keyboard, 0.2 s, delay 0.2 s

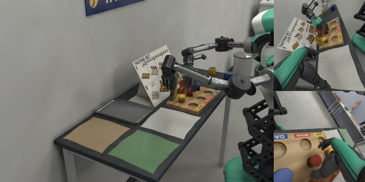R 316 775 1705, -5 100 -1, 9 -1 -100, 78, tips 15 0 124, 24 93 126, 7 93 125, -10 40 66, -21 39 60. L 160 654 1374, 0 100 0, -16 0 -99, 96, tips 15 12 123, 21 -106 124, 4 -106 125, -13 -107 122, -28 -104 102. Base. Camera 1676, -1 42 91, 100 3 0

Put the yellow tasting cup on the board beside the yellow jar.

R> d33 r7 w12 e4 l1 x1
